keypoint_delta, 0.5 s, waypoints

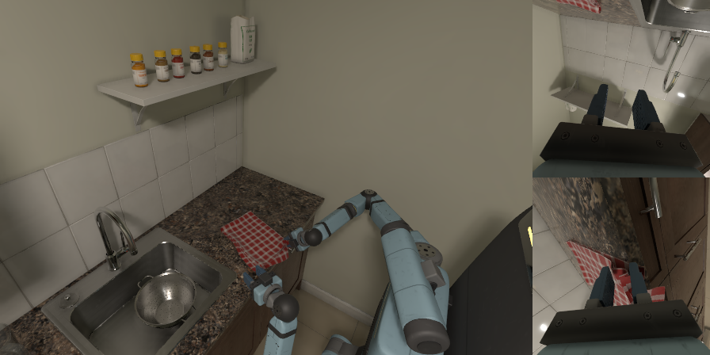R 167 985 968, -48 70 53, 48 71 -51, 26. L -1 806 626, -60 17 78, -79 0 -61, 40. Camera 1921, 3 54 84, 100 -6 0

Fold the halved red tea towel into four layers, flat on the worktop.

R491492511510523487520520476 L500500500
